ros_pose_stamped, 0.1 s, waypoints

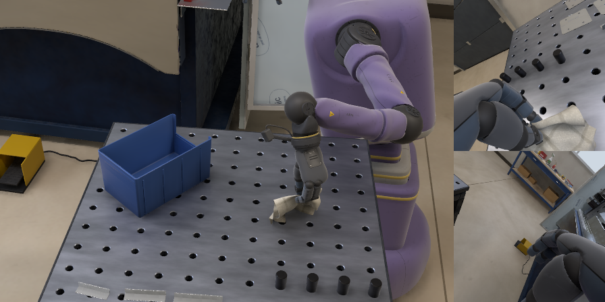R 412 37 1049, 0 0 -100, 100 0 0, 83, tips 17 -11 104, 26 92 107, 7 92 107. L 220 742 896, 10 -12 -99, 57 -80 15, 0, tips 17 -32 107, 26 -44 108, 7 -44 108. Camera 217 1809 1815, 13 -79 -60, -98 -18 2
right_pose: {position: {x: 0.4123, y: 0.0372, z: 1.0490}, orientation: {x: -0.707, y: -0.707, z: 0.001, w: 0.000}}
right_gripper: {position: 0.0826}
right_thumb: {thumb_x: 0.0167, thumb_y: -0.0108, thumb_z: 0.1042}
right_index: {index_x: 0.0263, index_y: 0.0918, index_z: 0.1066}
right_middle: {middle_x: 0.0072, middle_y: 0.0918, middle_z: 0.1066}
left_pose: {position: {x: 0.2198, y: 0.7418, z: 0.8960}, orientation: {x: 0.949, y: 0.305, z: 0.028, w: 0.070}}
left_gripper: {position: 0.0000}
left_thumb: {thumb_x: 0.0169, thumb_y: -0.0321, thumb_z: 0.1069}
left_index: {index_x: 0.0263, index_y: -0.0442, index_z: 0.1077}
left_middle: {middle_x: 0.0072, middle_y: -0.0442, middle_z: 0.1077}

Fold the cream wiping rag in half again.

right_pose: {position: {x: 0.4120, y: 0.0367, z: 1.0486}, orientation: {x: -0.707, y: -0.707, z: 0.001, w: 0.000}}
left_pose: {position: {x: 0.2063, y: 0.7605, z: 0.8724}, orientation: {x: 0.955, y: 0.290, z: 0.022, w: 0.057}}
left_thumb: {thumb_x: 0.0178, thumb_y: -0.0418, thumb_z: 0.1040}
left_index: {index_x: 0.0263, index_y: -0.0375, index_z: 0.1048}
left_middle: {middle_x: 0.0072, middle_y: -0.0396, middle_z: 0.1056}
